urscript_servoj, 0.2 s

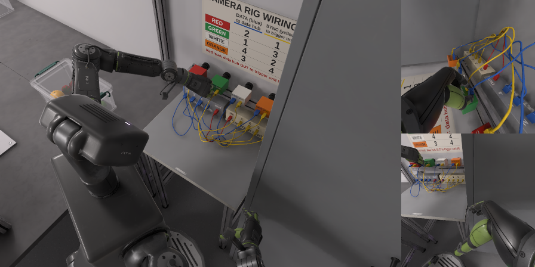R joints 59 81 -96 138 -144 20 -99, 312 -144 135, -14 61 -78, 98 22 0, 96, tips 15 -12 123, 21 106 124, 4 106 125, -13 107 122, -28 104 102. L joints 102 76 -122 101 91 -17 -66, 547 376 180, 66 27 -70, -31 95 7, 3, tips 13 -35 124, 18 -60 125, 7 -45 63, -10 -43 56, -22 -42 51. Torso joints 469. Base. Camera 61 -356 1085, 30 50 -81, 85 -53 -1
servoj([1.0317, 1.4218, -1.6724, 2.4041, -2.5090, 0.3575, -1.7348]) # right
rq_move(0) # right
set_thumb([0.015, -0.012, 0.123]) # right
set_index([0.021, 0.106, 0.124]) # right
set_middle([0.004, 0.106, 0.125]) # right
set_ring([-0.013, 0.107, 0.122]) # right
set_little([-0.028, 0.104, 0.102]) # right
servoj([1.7831, 1.3191, -2.1212, 1.7688, 1.5961, -0.2949, -1.1527]) # left
rq_move(248) # left
set_thumb([0.013, -0.035, 0.124]) # left
set_index([0.018, -0.060, 0.125]) # left
set_middle([0.007, -0.045, 0.063]) # left
set_ring([-0.010, -0.043, 0.056]) # left
set_little([-0.022, -0.042, 0.051]) # left
set_torso([0.469])
set_base([0.000, 0.000, 0.0000])

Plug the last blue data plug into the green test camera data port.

servoj([1.7734, 1.3200, -2.1142, 1.7603, 1.6301, -0.2810, -1.1895]) # left
rq_move(255) # left
set_thumb([0.019, -0.059, 0.114]) # left
set_index([0.020, -0.036, 0.115]) # left
set_base([0.000, 0.000, 0.0002])
